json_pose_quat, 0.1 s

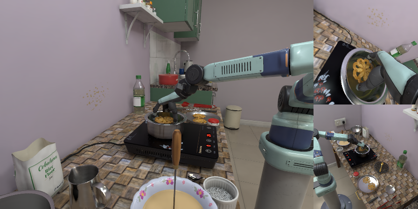R 546 166 127, 7 -1 -100, 97 -25 7, 81, tips 15 -3 124, 24 97 126, 6 90 125, -10 41 61, -22 40 55. Camera 380 789 380, 30 -91 -27, -95 -31 0
{"arm": {"position": [0.546, 0.166, 0.127], "rotation": [0.027, 0.790, 0.612, 0.025], "gripper": 0.081, "thumb": [0.015, -0.003, 0.124], "index": [0.024, 0.097, 0.126], "middle": [0.006, 0.090, 0.125], "ring": [-0.010, 0.041, 0.061], "little": [-0.022, 0.040, 0.055]}}

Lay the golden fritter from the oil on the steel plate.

{"arm": {"position": [0.547, 0.164, 0.147], "gripper": 0.067, "thumb": [0.015, 0.001, 0.125], "index": [0.024, 0.095, 0.126], "middle": [0.006, 0.089, 0.125], "little": [-0.021, 0.040, 0.055]}}
